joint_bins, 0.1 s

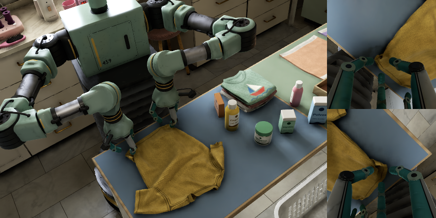R joints 89 35 -87 123 -125 108 38, 408 -108 871, 2 7 -100, -96 -27 -4, 42, tips 0 -29 147, 25 14 147, -25 15 147. L joints 93 28 -92 128 -123 102 69, 369 68 871, 3 -6 -100, 100 0 3, 42, tips 0 29 147, 25 -14 147, -25 -15 147. Torso joints 276. Base. Camera 1124 -199 1704, -68 23 -70, 43 89 -12

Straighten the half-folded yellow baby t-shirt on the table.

127 128 127 128 127 127 128 76 128 128 128 128 128 128 128 128 128 127 128 127 128 126 127 128 75 128 128 128 128 128 128 128 128 128 128 128 128 128
